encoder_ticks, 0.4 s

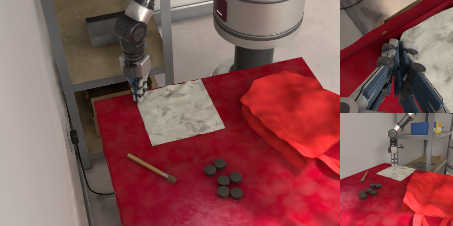R joints -32 68 66 3 47 -17, 539 322 21, -2 2 -100, -73 69 3, 3. Torso joints 15. Camera 722 1575 1233, -15 -68 -72, -96 26 -4
1689,2822,2794,2077,2581,1856,3,15

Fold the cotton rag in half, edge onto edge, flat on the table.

1598,2738,2893,2074,2565,1816,0,15
